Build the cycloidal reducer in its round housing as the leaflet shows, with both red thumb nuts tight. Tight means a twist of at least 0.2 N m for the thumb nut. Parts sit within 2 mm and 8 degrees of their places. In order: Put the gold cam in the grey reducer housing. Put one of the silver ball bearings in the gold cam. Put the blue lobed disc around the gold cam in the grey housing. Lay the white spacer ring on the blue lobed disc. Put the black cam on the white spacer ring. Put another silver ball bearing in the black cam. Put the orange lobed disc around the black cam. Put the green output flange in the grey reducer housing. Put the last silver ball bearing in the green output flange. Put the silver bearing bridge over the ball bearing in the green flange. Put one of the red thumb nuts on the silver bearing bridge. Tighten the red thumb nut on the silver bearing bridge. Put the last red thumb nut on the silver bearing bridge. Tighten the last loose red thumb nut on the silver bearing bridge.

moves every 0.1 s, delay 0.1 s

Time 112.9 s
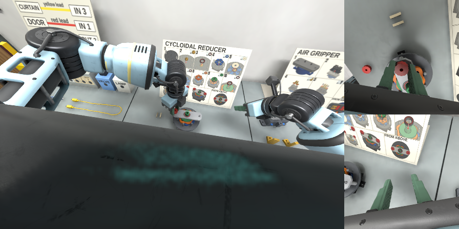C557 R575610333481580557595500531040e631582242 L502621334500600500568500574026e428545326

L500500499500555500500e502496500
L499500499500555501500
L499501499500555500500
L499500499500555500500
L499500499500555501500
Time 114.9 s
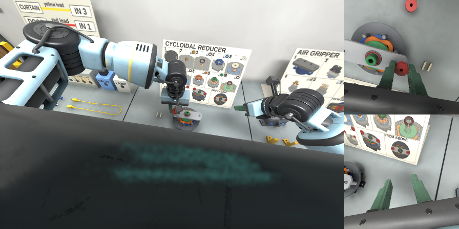C557 R575610333481580557595500531040e631582243 L502622333500600500402500521026e430542326

L500501501500555500500
L500501501500555500500
L500501501500552500500
L500501501500533500500
hold
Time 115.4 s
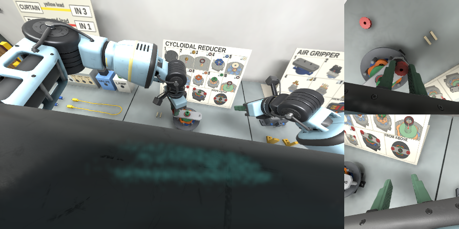C557 R575610333481580557595500531040e632582243 L502622334500600500466500594026e430541326

hold
hold
L500501500500500500514
L500501500500500500508
hold
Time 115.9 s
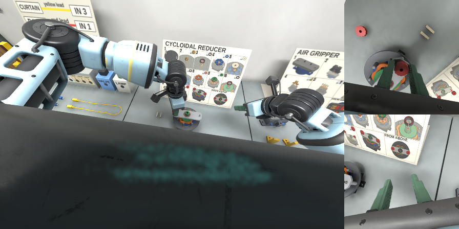C557 R575610333481580557595500531040e631582243 L502622334500600500476500597037e430541326

hold
L500500500500487500500
L500500500500465500500
L500500501500450500500e501499500
L500500501500446500500
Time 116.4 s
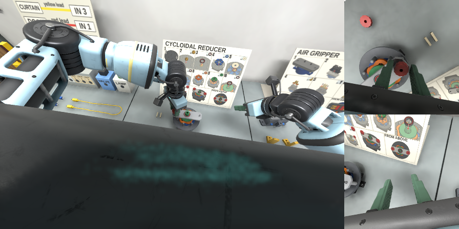C557 R575610333481580557595500531040e631582243 L502622334500600500454500589034e430542326

L501500500500446500500
L500500499500445500500
L500500500500445500500
L500500500500445500500e500499500
L500500500500445500500
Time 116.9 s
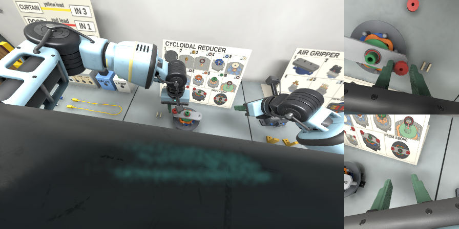C557 R575610333481580557595500531040e632582243 L502622334500600500400500498034e430542326

L500499500500445500500
L500499500500445500500
L500500500501445500500
L500500500501445500500e500500500
L500500500500445500500
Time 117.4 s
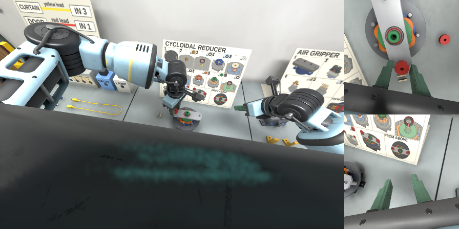C557 R575610333481580557595500531040e632582242 L502622333500600501450500413034e430543326

L500500500500445500500
L500501500500445500500
L500500500500445500500e500499500
L500500500500445500500
L500500500501445500500
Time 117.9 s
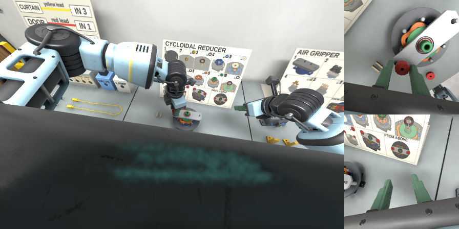C557 R575610333481580557595500531040e632582242 L503622334500600500548500412034e429543326

L500501499500445500500
L500500499500445500500
L500500500500445500500e500500500
L500500500500445500500
L500500500500445500500
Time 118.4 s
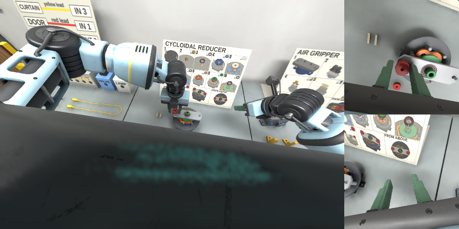C557 R575610333481580557595500531040e631582242 L502622334499600500600501495034e429544326

L500500500500445500500
L500500500500445500500
L500501500500445500500e501500501
L500501500500445500500
L500500500500458500500
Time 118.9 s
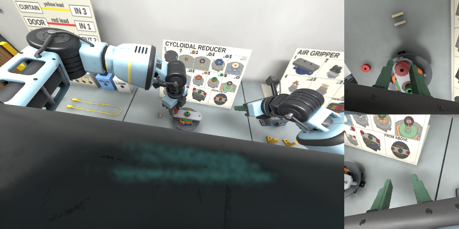C557 R575610333481580557595500531040e632582242 L502622334500600500564500577034e428545326

L500499500500479500500
hold
hold
L500500500500501500466
hold
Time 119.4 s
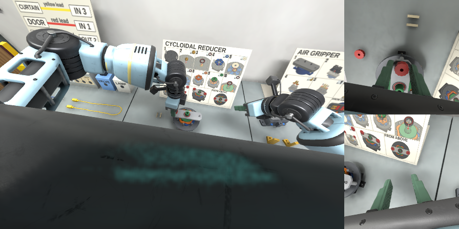C557 R575609333481580557595500531040e632582242 L502622334500600500530500595034e428545326

hold
hold
L500500500500512500500
L500500500500534500500
L500500500500549500500
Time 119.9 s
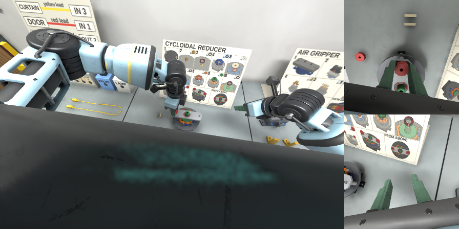C557 R575610333481580557595500531040e632582242 L502622334500600500543500590026e428545326

L499501500500554500500
L499501500500555500500e502495500
L499500500500555500500
L499500500500555500500
L499500500500555500500
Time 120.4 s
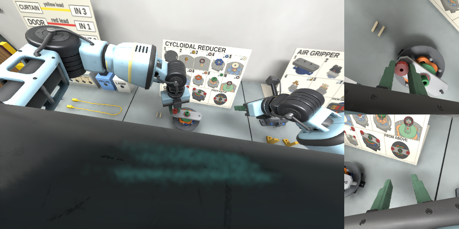C557 R575610333481580557595500531040e631582242 L502622334500600500598500522026e429544326

L499500500500555500500
L499500500500555500500
L498500500500555500500e500496500
L498500500500555500500
L498500500500555500500
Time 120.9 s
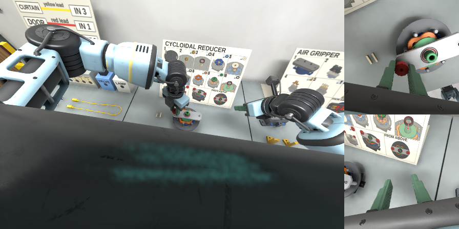C557 R575610333481580557595500531040e631582242 L503622334500600500562500422026e429543326

L498500500500555500500
L498500500500555500500
L498500500500555500500e500496500
L498500500500555500500
L498500500500555500500
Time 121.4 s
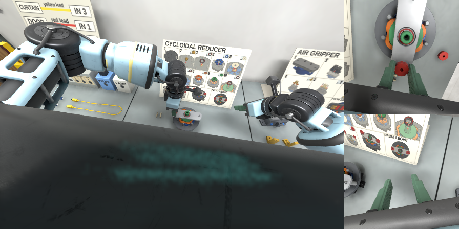C557 R575610333481580557595500531040e631582242 L502622333500600500465500406026e429543326

L498500501501555500500
L498500501501555500500
L498500501500555500500
L498500501500555500500e501496500
L498500501500555500500
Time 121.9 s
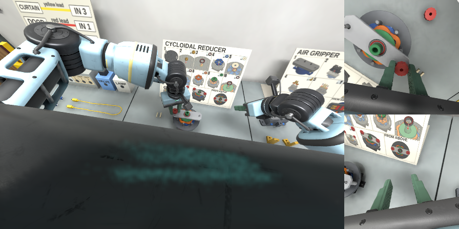C557 R575610333481580557595500531040e631582242 L502622333500600500404500471026e429542326

L499500501500555500500
L499500501500555500500
L499500501500555500500
L499500501500555500500
L499500501500555500500e501496500
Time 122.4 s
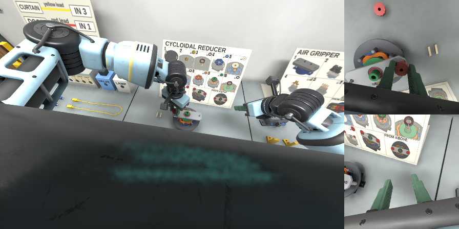C557 R575610333481580557595500531040e631582242 L502622334500600500433500574026e430542326

L500500501500542500500
L500500501500521500500
hold
hold
L500500500500500500514
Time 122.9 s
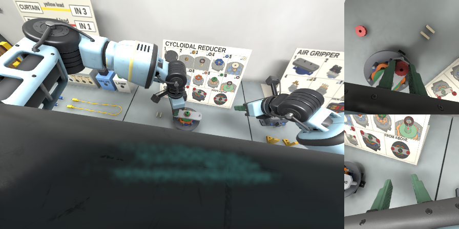C557 R575610333481580557595500531040e632582243 L502622334500600500476500597026e430541327

L500500500500500500508
hold
L500500500
L500500500500496500500
L500500500500477500500
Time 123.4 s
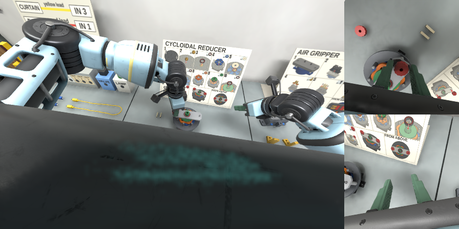C557 R575610333481580557595500531040e631582242 L502622334500600500475500597034e430541326

L500500500500457500500
L500500500500447500500
L500500500500445500500
L500500500500445500500e500499500
L500500500500445500500
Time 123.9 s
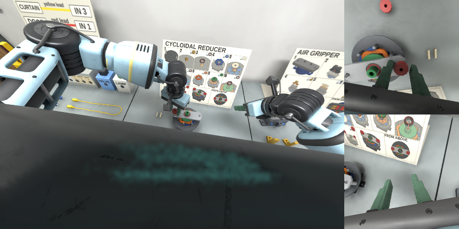C557 R575610333481580557595500531040e631582242 L502622334500600500417500556034e430542326

L500500500500445500500
L500500499500445500500
L500500500501445500500
L500500500501445500500e500499500
L500500500500445500500
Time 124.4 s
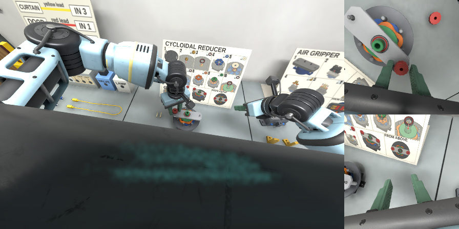C557 R575610333481580557595500531040e632582242 L502622333500600500414500449034e430542326

L500500500500445500500
L500501500500445500500
L500500500500445500500e499500500
L500500500500445500500
L500500500501445500500
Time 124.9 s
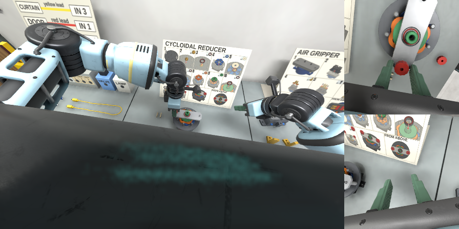C557 R575610333481580557595500531040e632582242 L502622333500600500499500400034e430543326

L500500500501445500500
L500500500500445500500
L500500500500445500500e499500500
L500500500500445500500
L500500500500445500500
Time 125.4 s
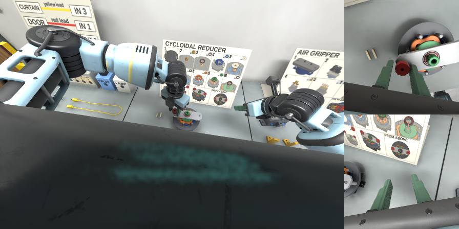C557 R575610333481580557595500531040e632582242 L502622334499600500579501439034e429544326

L500500500500445500500
L500500500501445500500e500499500
L500500499500445500500
L500500500500445500500
L500500500500445500500
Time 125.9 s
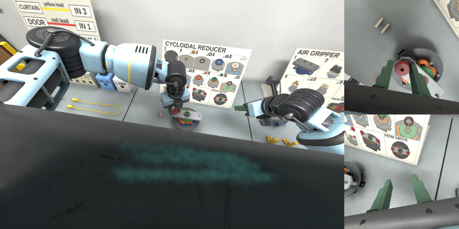C557 R575610333481580557595500531040e632582242 L502622334500600500594500535034e429545326

L500500500500445500500
L500500500500449500500e500500500
L500500501500468500500
hold
hold
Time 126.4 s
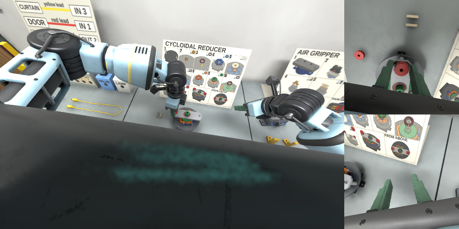C557 R575610333481580557595500531040e631582242 L502622334500600500531500595034e428546326

L500500500500500500466
hold
hold
hold
L500500500500504500500
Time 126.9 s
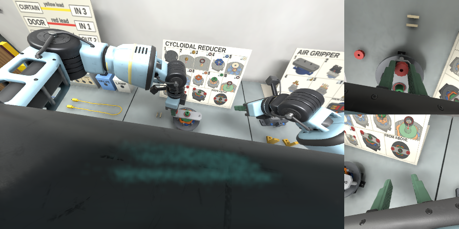C557 R575610333481580557595500531040e632582242 L502622334500600500530500595026e428546326

L500500500500523500500
L500500500500543500500
L500500500500553500500
L499500499500555500500
L499500499500555500500e501495500
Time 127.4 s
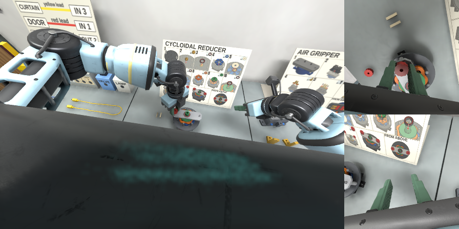C557 R575610333481580557595500531040e631582242 L502622334500600500574500567026e429545326

L499500499500555500500
L499500499500555500500
L499500499500555500500
L499500499500555500500
L498500499500555500500
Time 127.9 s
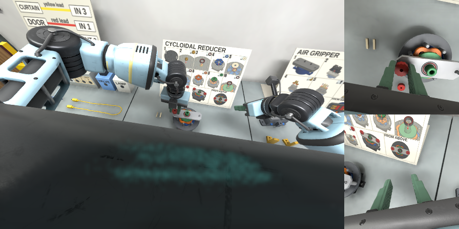C557 R575610333481580557595500531040e631582242 L503622334500600500592500462026e429544326

L498500499500555500500e500496501
L498500499500555501500
L498500500500555501500
L498500500500555501500
L498500500500555501500
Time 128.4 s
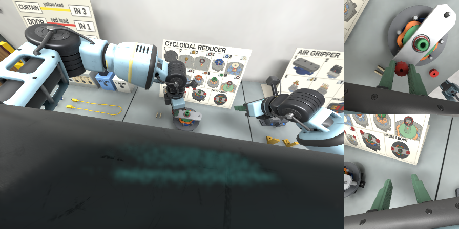C557 R575609333481580557595500531040e631582242 L503622333500600500515500401026e429543326

L498500500500555501500e501496500
L498500501500555500500
L498500501500555500500
L498500501500554501500
L498501501500555501500
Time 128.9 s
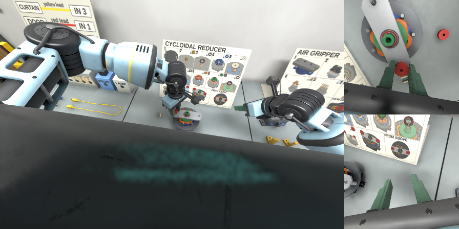C557 R575610333481580557595500531040e631582242 L502622333501600500431500428026e429542326

L498500501500555500500e501496500
L498500501500555500500
L499500501500555500500
L499500501500555500500
L499500501500555500500
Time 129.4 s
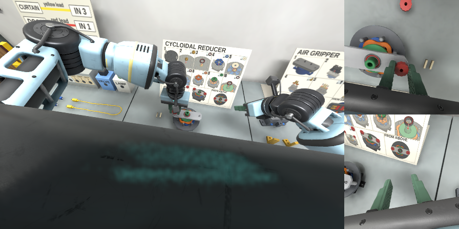C557 R575610333481580557595500531040e631582242 L502622333500600500405500532026e430542326

L499500501500555500500
L500500501500555500500e501496500
L500500501500551500500
L500500501500532500500
hold
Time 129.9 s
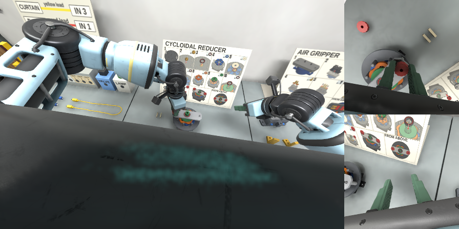C557 R575610333481580557595500531040e632582242 L502622334500600499471500596026e430541326

L500500500500502500500
hold
hold
L500500500500500500515
L500500500500500500508
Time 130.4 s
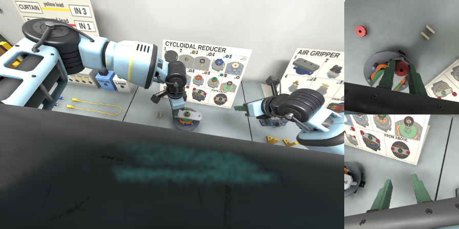C557 R575610333481580557595500531040e632582242 L502622334500600499476500597026e430541326

hold
hold
L500500500500496500500
L500500500500478500500
L500500500500459500500
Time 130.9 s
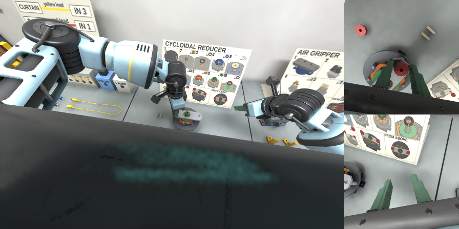C557 R575610333481580557595500531040e632582242 L502622334500600500470500595034e430541326

L500500500500450500500
L500500500500449500500e500499500
L500500500500448500500
L500500500501448500500
L500501500500448500500
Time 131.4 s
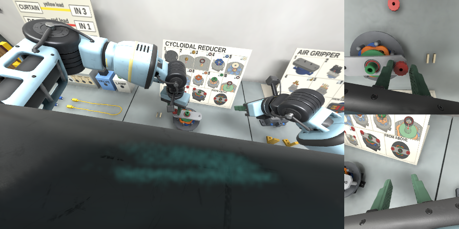C557 R575610333481580557595500531040e632582242 L502622334500600500406500533034e430541326

L500500500500448500500
L500500500500448500500e500499500
L500500500500449500500
L500500500500449500500
L500500500500448500500
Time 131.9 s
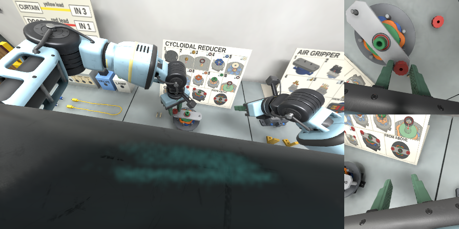C557 R575610333481580557595500531040e631582242 L502622333500600500419500442034e430542326

L500500500501448500500
L500500500501448500500e500500500
L500500500500448500500
L500500500500448500500
L500500500500448500500
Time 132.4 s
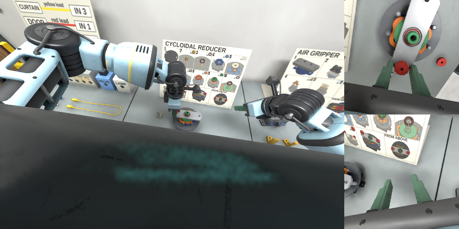C557 R575610333481580557595500531040e631582242 L502622333500600500502500400034e429543326

L500500500500448500500e500500500
L500500500500448500500
L500500500501449500500
L500501500500449500500
L501500500500452500500
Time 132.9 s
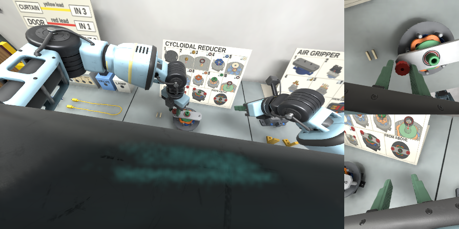C557 R575610333481580557595500531040e631582242 L502622334499600500577501437034e429544326

L501500500500469500500
L500500500
L500500500500498500500
L500500500500500500466
Le501496500
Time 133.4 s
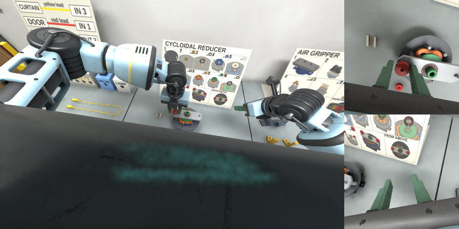C557 R575610333481580557595500531040e632582242 L503622334499600500598501479034e429545326

hold
hold
L499500500500504500500
L499500500500522500500
L499500500500541500500
